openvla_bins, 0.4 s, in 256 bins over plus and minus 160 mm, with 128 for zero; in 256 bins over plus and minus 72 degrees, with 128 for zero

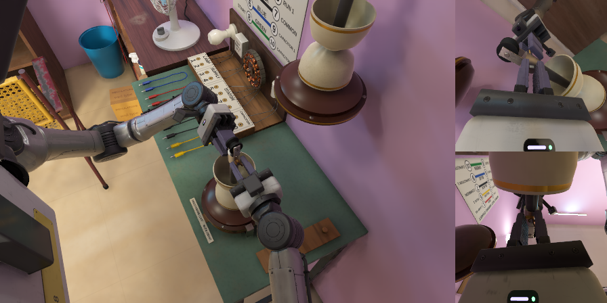R 29 35 695, -42 -70 58, -87 49 -4, 16. L 3 -9 725, 44 74 -51, -38 66 64, 12. Base. Camera 866, -2 -56 -83

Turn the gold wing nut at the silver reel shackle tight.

132 135 123 147 159 103 42 128 128 128 128 128 128 0 128 128 128
